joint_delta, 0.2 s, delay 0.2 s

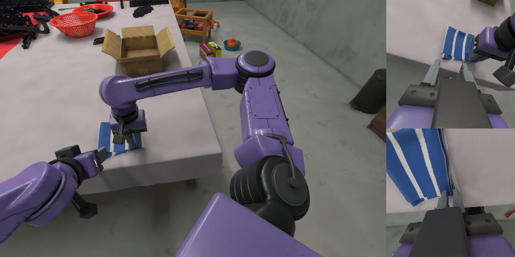R joints 113 64 69 115 -53 -101 122, 468 -266 32, 6 0 -100, -67 -74 -3, 15. L joints 122 14 69 113 47 50 -107, 470 -136 105, 56 -52 -64, -63 -77 8, 50. Torso joints 545. Camera 96 -65 510, 39 -55 -74, -82 -57 0

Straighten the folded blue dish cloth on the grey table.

R495500497501491509497500
